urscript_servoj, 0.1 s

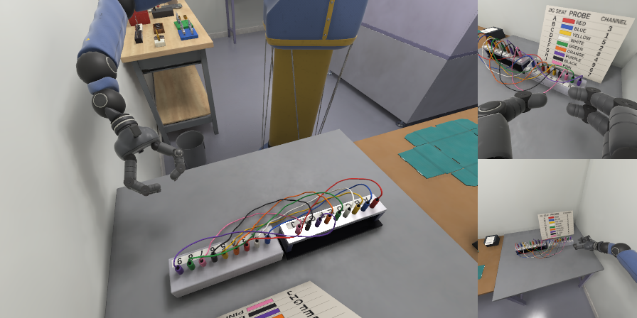R joints 65 66 -76 92 -32 17 153, 899 -379 204, 49 65 -57, 80 -60 0, 32, tips 0 -28 159, 15 26 160, -15 27 160. Torso joints 798. Base. Camera 1189 -111 652, -66 -16 -73, -18 98 -5
servoj([1.1262, 1.1464, -1.3284, 1.5994, -0.5668, 0.2882, 2.6774])
rq_move(201)
set_thumb([0.000, -0.028, 0.159])
set_index([0.015, 0.026, 0.160])
set_middle([-0.015, 0.027, 0.160])
set_torso([0.798])
set_base([0.000, 0.000, 0.0000])

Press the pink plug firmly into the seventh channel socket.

halt
